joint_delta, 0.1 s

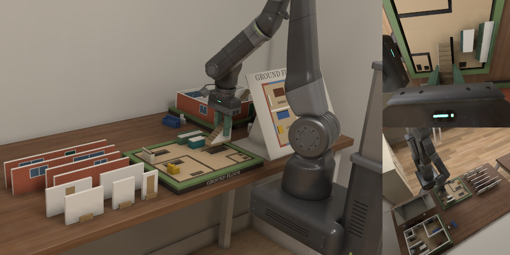R joints -16 22 114 0 45 -74, 396 29 893, 0 0 -100, 100 -1 0, 29. Torso joints 410. Base. Camera -667 1121 1460, 70 -63 -35, -65 -76 6

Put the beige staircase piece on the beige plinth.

R502521512500466498490 B500500500
